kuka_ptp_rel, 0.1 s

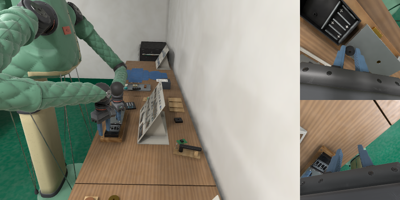R joints 40 79 -82 138 -128 71 -82, 396 -359 184, 0 0 -100, -54 -84 0, 40. L joints 35 26 -84 119 -143 95 117, 416 -50 78, 0 0 -100, -50 87 0, 23. Torso joints 932. Base. Camera 603 -1183 745, 2 91 -42, 100 0 3

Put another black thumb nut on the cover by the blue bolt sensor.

L: PTP_REL {A1 -0.05, A2 0.08, A3 -0.02, A4 -0.22, A5 -0.06, A6 -0.24, A7 -0.17}
L: GRIP(0.0)
